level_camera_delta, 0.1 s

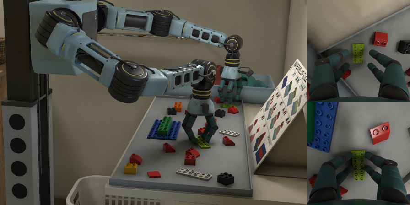R 162 536 1580, 0 100 0, 97 0 25, 26, tips 18 -21 131, 19 21 131, -19 21 131, -19 -21 131. L 321 509 2006, 0 100 0, -56 0 -83, 46, tips 18 31 131, 19 -31 131, -19 -31 131, -19 31 131. Base. Camera 559, 1 26 97, 100 -3 0

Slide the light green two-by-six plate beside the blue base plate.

R502502495500516500499t500500500i500500500m500500500r500500500 L500500500500500500499t500500500i500500500m500500500r500500500 B500500500
